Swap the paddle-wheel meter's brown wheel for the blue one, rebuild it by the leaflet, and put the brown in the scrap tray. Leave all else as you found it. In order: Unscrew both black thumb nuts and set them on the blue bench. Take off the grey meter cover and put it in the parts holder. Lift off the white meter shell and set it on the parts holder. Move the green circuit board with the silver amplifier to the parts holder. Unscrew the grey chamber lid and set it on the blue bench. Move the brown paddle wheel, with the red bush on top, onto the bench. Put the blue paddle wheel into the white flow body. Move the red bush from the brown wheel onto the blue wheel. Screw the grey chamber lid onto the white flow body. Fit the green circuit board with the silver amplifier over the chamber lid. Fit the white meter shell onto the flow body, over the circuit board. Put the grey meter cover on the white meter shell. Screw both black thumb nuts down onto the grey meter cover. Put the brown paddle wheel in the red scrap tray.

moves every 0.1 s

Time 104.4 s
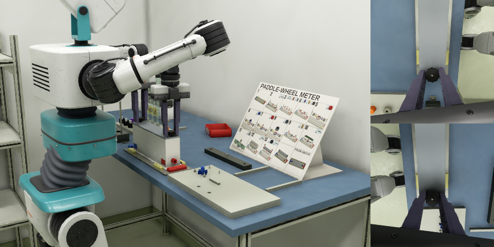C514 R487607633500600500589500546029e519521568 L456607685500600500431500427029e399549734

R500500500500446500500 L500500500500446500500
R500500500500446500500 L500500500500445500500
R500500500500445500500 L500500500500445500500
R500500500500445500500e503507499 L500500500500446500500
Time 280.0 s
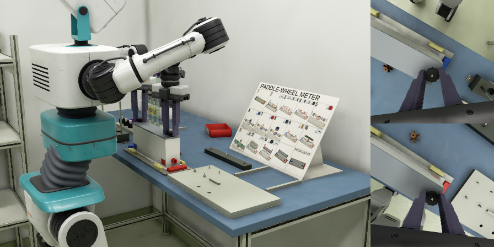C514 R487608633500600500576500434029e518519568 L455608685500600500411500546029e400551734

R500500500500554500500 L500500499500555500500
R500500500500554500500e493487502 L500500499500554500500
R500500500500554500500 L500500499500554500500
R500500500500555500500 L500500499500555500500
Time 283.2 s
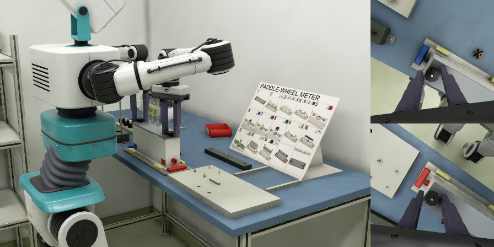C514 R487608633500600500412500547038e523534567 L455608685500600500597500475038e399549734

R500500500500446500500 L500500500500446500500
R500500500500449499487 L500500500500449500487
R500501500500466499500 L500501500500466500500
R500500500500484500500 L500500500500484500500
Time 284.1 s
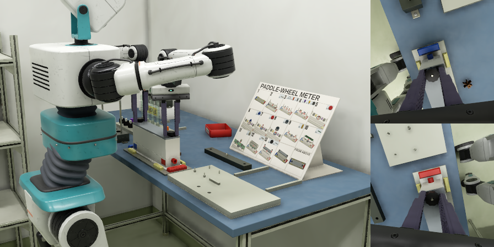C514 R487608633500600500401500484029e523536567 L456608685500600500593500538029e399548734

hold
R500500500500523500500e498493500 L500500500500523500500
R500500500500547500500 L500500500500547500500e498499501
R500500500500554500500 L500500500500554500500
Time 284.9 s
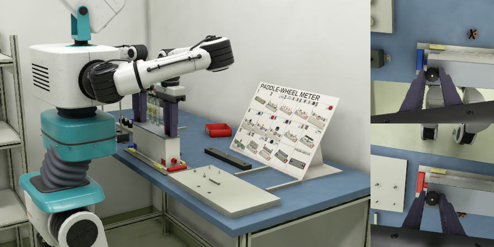C514 R487608633500600500457500590029e522531567 L455608685500600500562500422029e399549734

R500500500500555500500 L500500500500555500500e500499500
R500500500500554500500 L501500500500554500500
R500500500500554500500 L501500500500554500500
R500500500500554500500e497490500 L501500499501555500500
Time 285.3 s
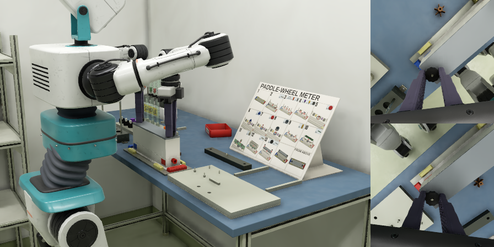C514 R487608633500600500539500592029e522529567 L455608685500600500483500401029e399550734

R500500500500554500500 L501500499501555500500
R500500500500555500500 L501500499500554500500
R500500500500555500500 L500500499500554500500e498499501
R500500500500554500500 L500500499500555500500
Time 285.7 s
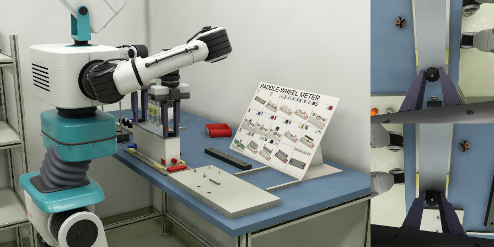C514 R487608633500600500594500533029e520525567 L455608685500600500415500447029e400551734

R500500500500554500500e496489500 L500500499500555500500
R500500500500555500500 L500500499500554500500
R500500500500555500500 L500500499500554500500
R500500500500554500500 L500500499500555500500
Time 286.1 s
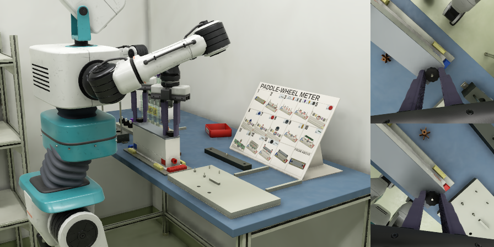C514 R487608633500600500587500451029e519521568 L455608685500600500404500527029e400552734

R500500500500554500500e494487502 L500500499500555500500e500499500
R500500500500554500500 L500500499500555500500
R500500500500554500500 L500500499500554500500
R500500500500554500500 L499500499500554500500
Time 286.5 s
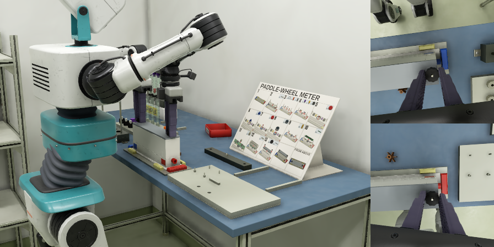C514 R487608633500600500523500403029e516516568 L456608685501600500456500590029e400552734

R500500500500555500500 L499500499500555500500
R500500500500555500500e491485503 L499500499500555501500e501499500
R500500500500551500510 L500500499500551501510
R500500500500534500508 L500500500500534500508
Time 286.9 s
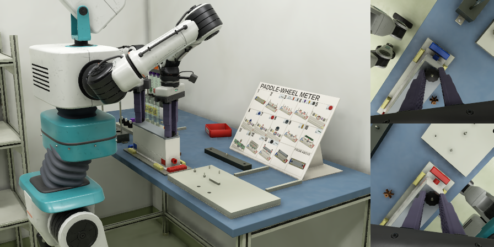C514 R487608633500600500448500414029e513510569 L456608685500600500531500595029e400552734

R500500500500512500500 L500500500500512500500
R500500500500482500500 L500500500500482500500
R500500500500457500500 L500500500500457500500
R501500500500447500500 L500500500500447500500
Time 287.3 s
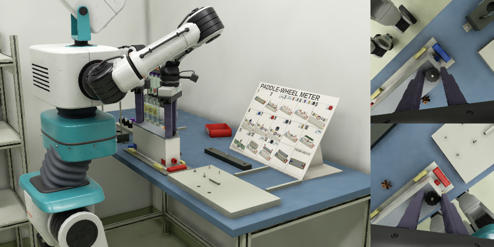C514 R487608633500600500483500401037e514512569 L455608685500600500494500600037e400553734

R501500500500445499500 L500500500500446500500e500496500
R500500500500445499500 L500500500500446500500
R499500500500446500500 L500500500500445500500
R500500500500446500500e504510498 L500500500500445500500
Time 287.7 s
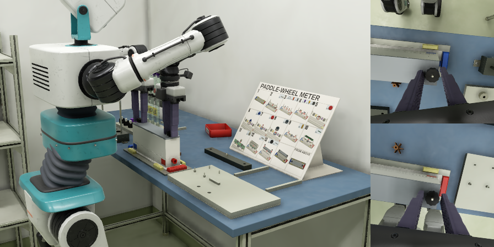C514 R487608633500600500562500421037e517517568 L455608685500600500422500563037e400552734

R501500500500446500500 L500500500500446500500
R500500500500446500500 L499500500500446500500e500496500
R500500500500446500500 L500500500500446500500
R500500500500445500500 L500500500500446500500
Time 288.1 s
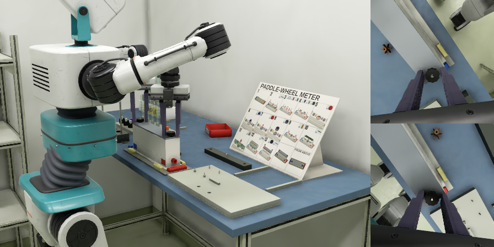C514 R487608633500600500600500493037e519522567 L455608685500600500401500484037e400551734

R500500500500445500500e503508500 L500500500500445500500
R500500500500446500500 L500500500500445500500
R499500500500446500500 L500500500499446500500
R500501500500446500500 L500500500499446500500e498497501
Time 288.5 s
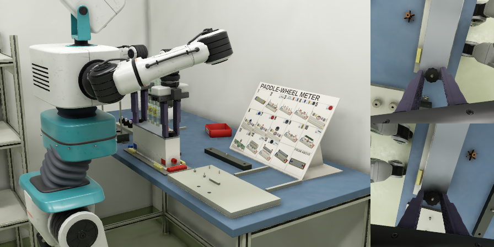C514 R487608633500600500572500570037e521526567 L455608685500600500446500416037e399551734

R500500500500446500500e501506501 L500500500500446500500
R500500500499446500500 L500499500500446500500
R500500500500445500500 L500500500500446500500
R500500500500445500500 L500500500500445500500
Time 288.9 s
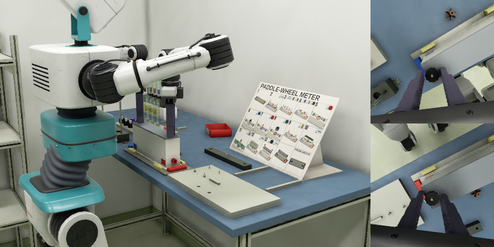C514 R487608633500600500496500600037e522530567 L455608685500600501526500403037e399550734

R500500500500446500500e501504501 L500500499499445500500e499497500
R500500500500446500500 L500500500499446500500
R500500500500446499500 L500500501500446500500
R500500500500446499500 L500500500500446500500
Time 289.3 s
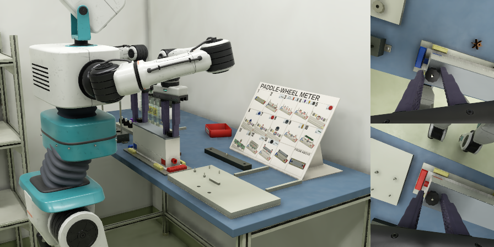C514 R487608633500600500423500564037e523533567 L456608685500600500589500455037e399549734

R500500500500446500500e501505500 L500500499500446500500e499497499
R500500500500446500500 L500500500500445500500
R500500500500449500483 L500500500500449500483
R500501500500466500500 L500500500500466500500
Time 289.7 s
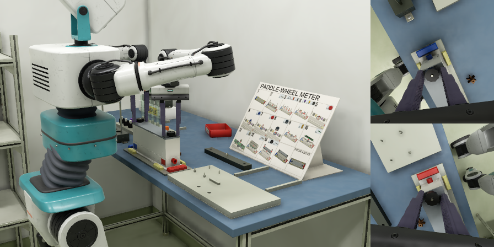C514 R487608633500600500400500492037e523536567 L455608685500600500595500530035e400548734

R500500500500484500500 L500500500500484500500
hold
R500500500
hold
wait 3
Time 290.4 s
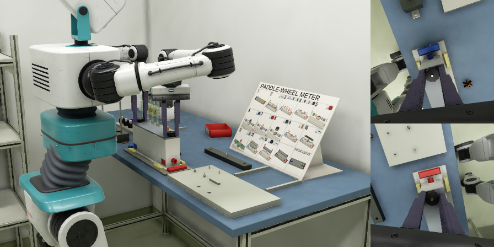C514 R487608633500600500401500484029e523536567 L455608685500600500593500538029e400548734

R500500500500523500500e499495500 L500500500500523499500
R500500500500546500500 L500500500500546500500
R500500500500554500500 L500500500500554500500e500500500
R500500500500554500500 L500500500500554500500
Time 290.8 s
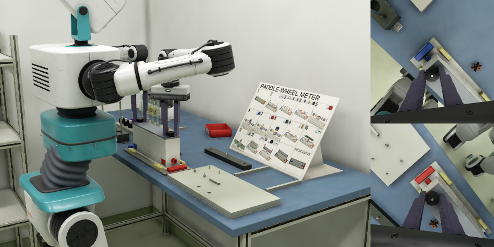C514 R487608633500600500408500539029e523534567 L455608685500600500599500483029e399549734

R500500500500554500500e498492501 L500500500500554500500
R500500500500555500500 L500500500500555500500
R500500500500555500500 L501500500500555500500
R500500500500554500500e498492500 L501500500500554500500e500500500
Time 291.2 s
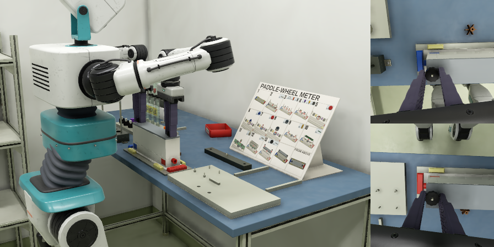C514 R487608633500600500467500595029e522532567 L455608685500600500553500415029e399550734

R500500500500554500500 L501500500500554500500
R500500500500554500500 L501500500500555500500
R500500500500554501500e497491501 L501500500500555500500
R500500500500555501500 L501500499500554500500
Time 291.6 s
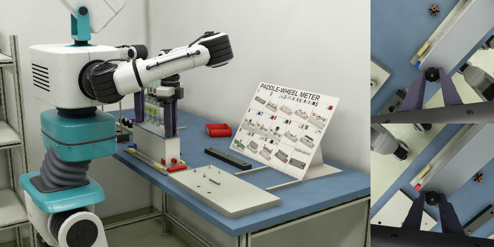C514 R487608633500600500548500588029e521528567 L455608685500600500472500404029e399550734

R500500500500555500500 L501500499500554500500
R500500500500554500500 L501500499500555500500e502499499
R500500500500554500500 L500500499500555500500
R500500500500554500500e496489501 L500500499500554500500
